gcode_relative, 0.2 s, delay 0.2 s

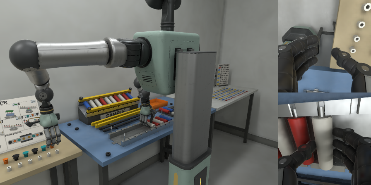R 334 -178 48, 0 -21 -98, 0 98 -21, 27, tips 0 -23 145, 23 21 146, 0 21 146, -23 21 147. L 366 472 129, -6 -1 -100, 100 0 -6, 24, tips 0 22 145, 23 -20 147, 0 -20 147, -23 -20 147. Base. Camera -538 745 579, 70 -67 -23, -69 -73 0

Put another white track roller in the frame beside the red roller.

T1 G91 G1 X0.5 Y1.2 Z6.2 A0.0 B0.0 C0.0 S30.4
T1 M100 (thumb) 0.0 -1.0 0.2
T1 M100 (ring) 0.0 0.9 0.0
T2 G91 G1 X0.0 Y0.0 Z0.0 A0.0 B0.0 C0.0 S24.5
